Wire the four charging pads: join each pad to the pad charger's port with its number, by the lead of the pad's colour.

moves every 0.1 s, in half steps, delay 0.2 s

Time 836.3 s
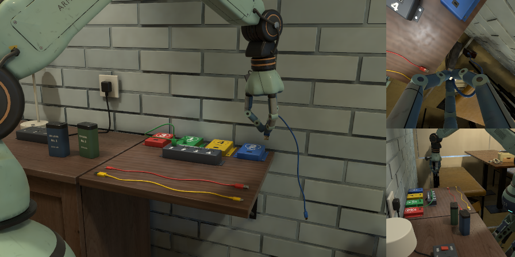C515 R544558458512599502596489472004t500491646i509504646m490505646e470459413

R443510521498506499500
R446510520498506499500
R449510522498506499500
R452508525
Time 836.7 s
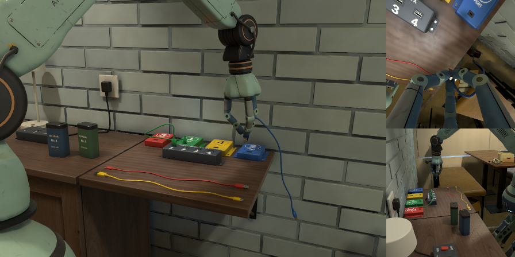C515 R531560462513599500594488468004t500491646i509504646m490505646e463456415

R453508528
R455508532500502500500
R454508536
R452508542500502500500
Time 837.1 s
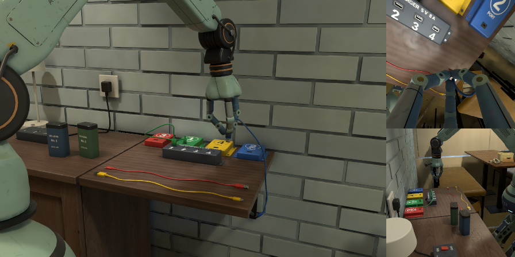C515 R520562468513599499593487466004t500491646i509504646m490505646e459455417

R451508544498502499500
R454512543498502499500
R458514541500502500500
R458514541
